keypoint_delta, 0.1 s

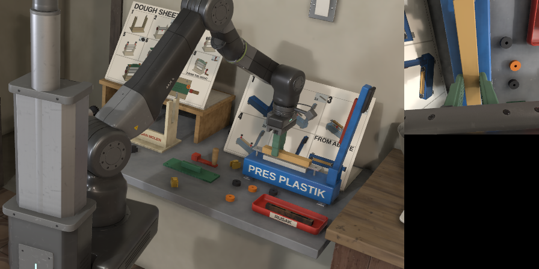R 301 763 1656, 0 100 0, -52 0 -85, 23. Base. Camera 866, 4 40 91, 100 -10 0

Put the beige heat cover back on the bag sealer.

R500502500494500489506500510 B500500500
